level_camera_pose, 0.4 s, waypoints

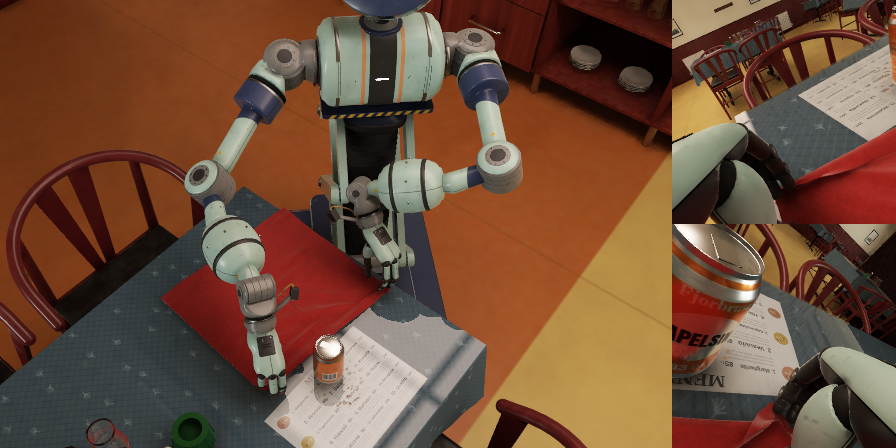R -124 1367 683, -8 100 -3, 28 -1 -96, 31, tips 15 24 124, 24 69 125, 6 69 126, -10 40 66. L 108 1363 944, -9 98 -20, -68 8 72, 31, tips 15 -24 125, 24 -70 126, 7 -70 125, -10 -40 66. Camera 1384, 1 78 63, 100 -1 0
R469842421492600497528499404031t500500500i500500500m500500500r500500500 L527841486491598480432508572031t500500500i500500500m500500500r500500500

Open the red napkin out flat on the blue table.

R469842421492600494527496404031 L528842485491598480432508573031m500501500r500500499
